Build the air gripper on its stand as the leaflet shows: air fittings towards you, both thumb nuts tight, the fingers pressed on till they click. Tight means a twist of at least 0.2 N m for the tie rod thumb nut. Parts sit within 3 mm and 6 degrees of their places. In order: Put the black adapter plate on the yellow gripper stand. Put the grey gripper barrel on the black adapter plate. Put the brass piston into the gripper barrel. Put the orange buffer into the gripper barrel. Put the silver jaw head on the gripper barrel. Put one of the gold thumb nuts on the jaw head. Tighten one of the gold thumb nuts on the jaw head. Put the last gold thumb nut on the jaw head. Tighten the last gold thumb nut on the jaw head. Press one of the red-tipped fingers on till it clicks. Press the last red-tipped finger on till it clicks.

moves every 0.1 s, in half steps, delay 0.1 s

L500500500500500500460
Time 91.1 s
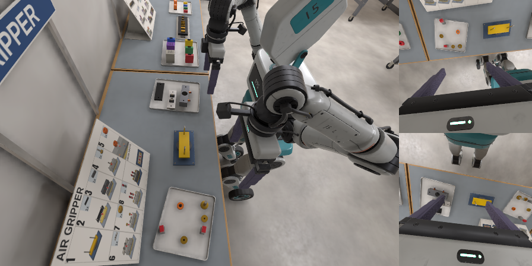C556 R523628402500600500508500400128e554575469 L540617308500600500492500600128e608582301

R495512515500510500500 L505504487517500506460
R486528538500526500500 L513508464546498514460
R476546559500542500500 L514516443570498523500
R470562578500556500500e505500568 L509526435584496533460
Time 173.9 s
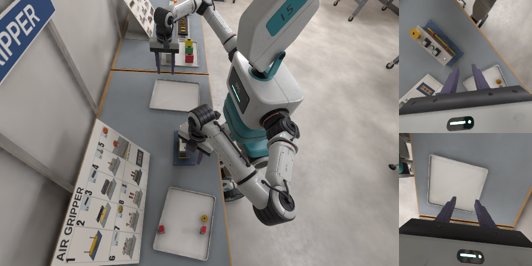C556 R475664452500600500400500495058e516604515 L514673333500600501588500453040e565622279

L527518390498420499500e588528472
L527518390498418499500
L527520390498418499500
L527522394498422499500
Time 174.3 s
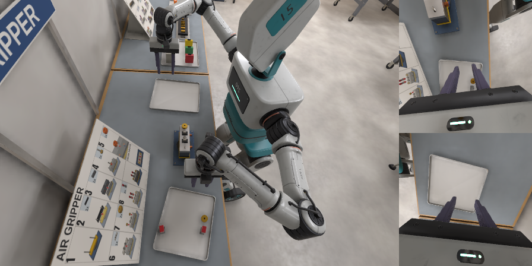C556 R475664452500600500400500495058e516604515 L521676309500600501599500513040e584628273

L524520408498434499500
L518518428498450499500
L511514454498474499500
L505510473
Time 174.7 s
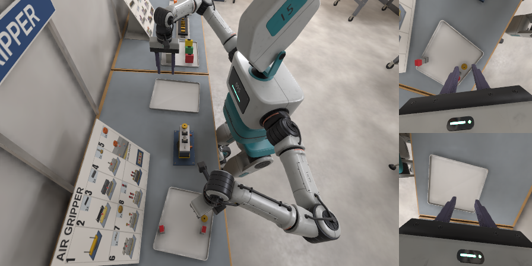C556 R475664452500600500400500495058e516604515 L526681289500600501580499560040e597634272

L502506488
hold
L500500500500500500500
hold
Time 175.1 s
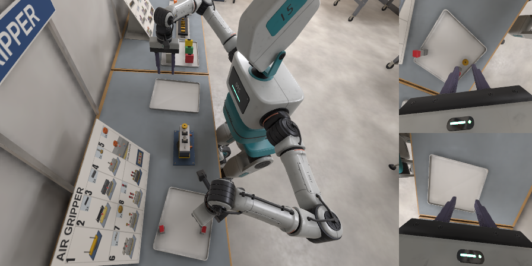C556 R475664452500600500400500495058e516604515 L527682285500600500578499562040e598634272

L499496502
L499472502
L500444500500498500500
L500430500500486500500
L499438502500468500494
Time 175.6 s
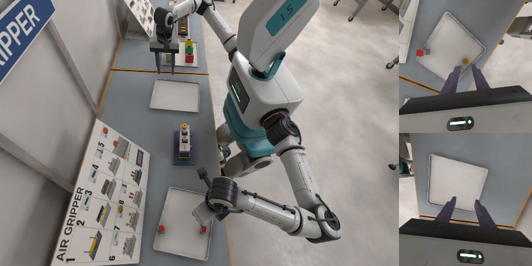C556 R475664452500600500400500495058e516604515 L527676285500600501578500563040e597633272

L500482500500440500500
L500528500500418500500
L501550498500408500500
L500552500500406500500
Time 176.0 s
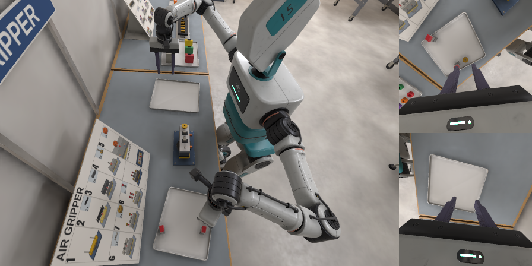C556 R475664452500600500400500495058e516604515 L527672285500600500545500589040e595632272

L499550502500404500500
L499552502500408500500
L498558499500426500500
L500564500502446501500
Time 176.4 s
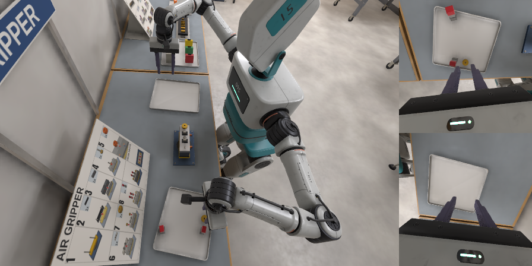C556 R475664452500600500400500495058e516604515 L527683285500600500476500597034e598635272

L500562500502470501500
L500554500
L500538500
L500524500499500502466
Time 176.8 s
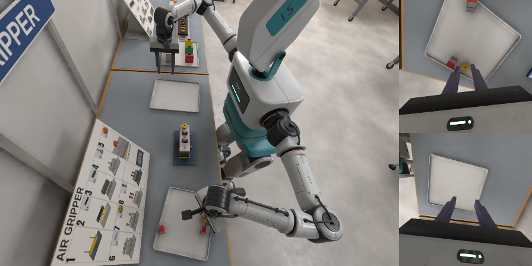C556 R475664452500600500400500495058e516604515 L527696285500600501452500588034e600637272

L500512500
L500504500
hold
hold
